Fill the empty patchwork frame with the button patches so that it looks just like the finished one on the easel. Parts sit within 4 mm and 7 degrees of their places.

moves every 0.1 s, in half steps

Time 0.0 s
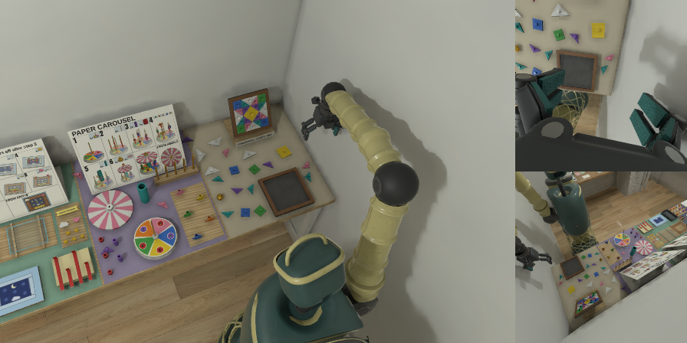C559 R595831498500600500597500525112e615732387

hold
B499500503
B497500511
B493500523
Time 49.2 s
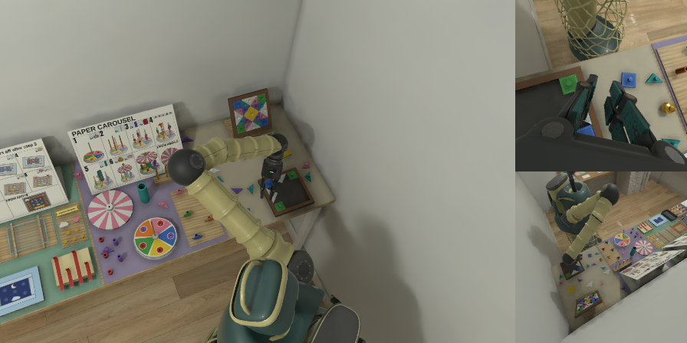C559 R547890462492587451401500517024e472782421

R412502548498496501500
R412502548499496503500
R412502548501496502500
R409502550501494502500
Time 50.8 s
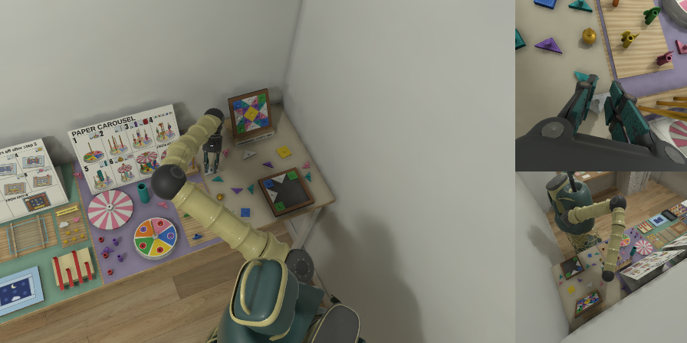C559 R489900495498586450400500505024e459800419

hold
R500508500
R501516502
R501518502
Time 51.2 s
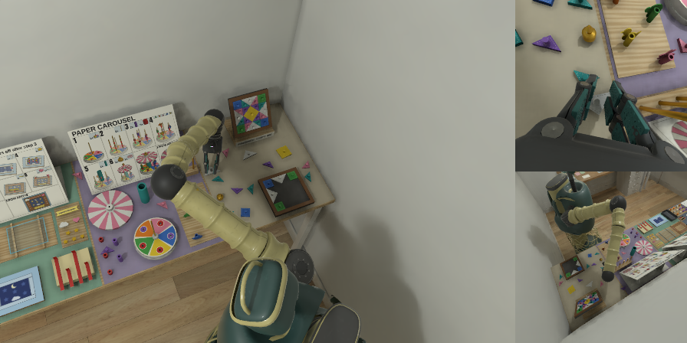C559 R489901495497586450400500505024e459801419

R500512500
R501506497
hold
hold
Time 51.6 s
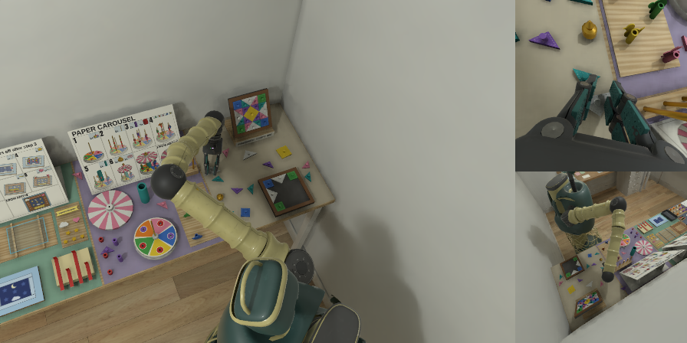C559 R489903495497586450400500505024e459802420

R500498500500500500476
R500500500
hold
hold
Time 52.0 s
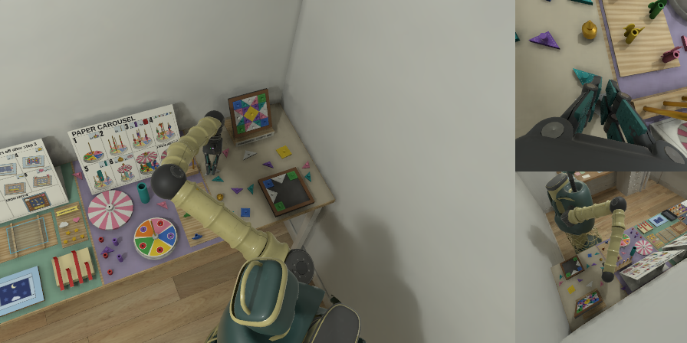C559 R489903495497586450400500505010e459802420

hold
hold
R500486500
R504470500500498500500e502490490
R516452497500488500500
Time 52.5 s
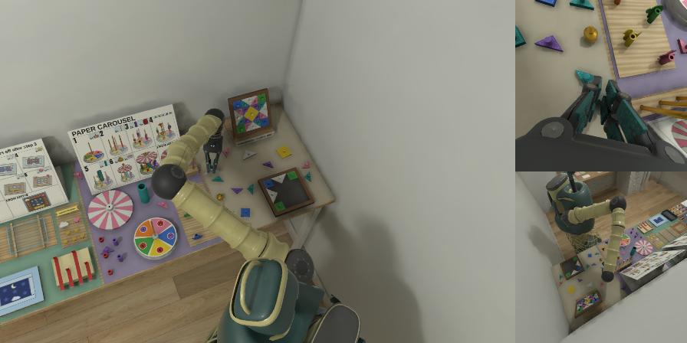C559 R490899495498587450400500503010e459801419

R534442493500478500500
R559450490500470500500
R580468486500466500500
R588486485499464498500e507482497
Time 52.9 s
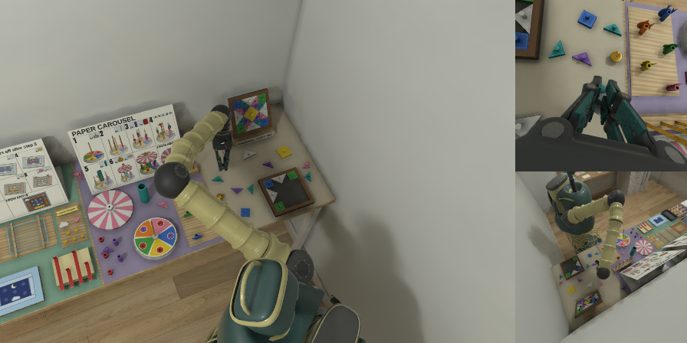C559 R504890493509587451402499481010e462793416

R590498484499462498500e504490498
R587502487499462498500
R586500490501464497500
R582500490501464497500
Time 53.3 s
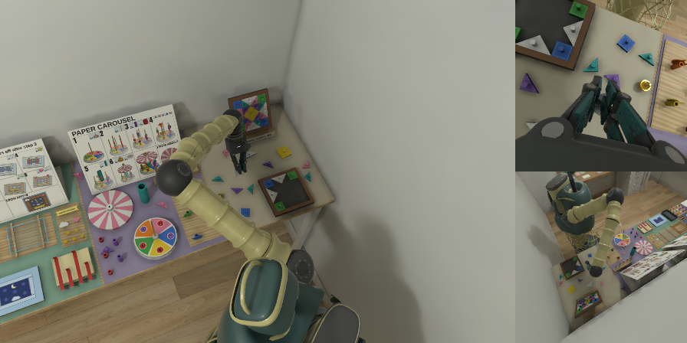C559 R523890490522587455411499455010e464790417

R579500489500462500500
R579500489500462500500
R579498489501462497500
R577498490501464497500
